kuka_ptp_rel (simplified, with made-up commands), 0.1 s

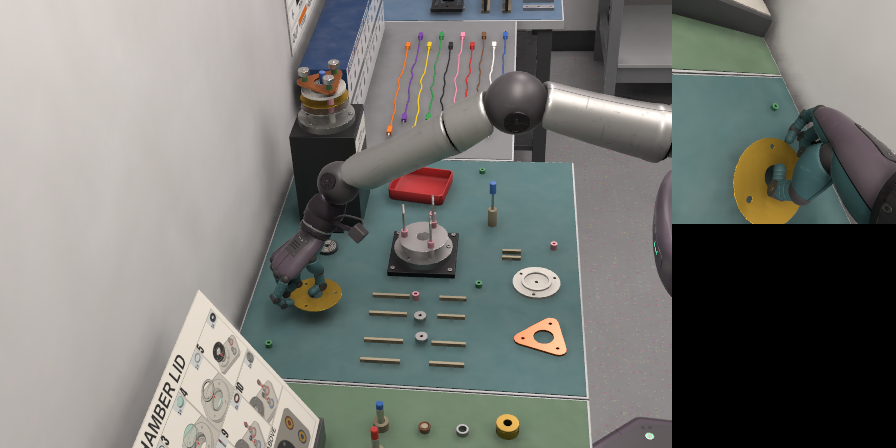R joints -9 74 -11 47 54 40 -73, 766 148 34, -1 1 -100, 70 71 0, 18, tips 17 23 107, 18 69 108, 6 45 63, -10 43 56, -22 41 51. Torso joints 756. Base. Camera 308 1378 1180, 23 -77 -60, -97 -23 -8

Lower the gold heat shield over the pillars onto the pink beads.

PTP_REL {A1 -0.01, A2 -1.66, A3 0.00, A4 1.87, A5 -0.02, A6 -0.28, A7 0.05}
GRIP(3.0)
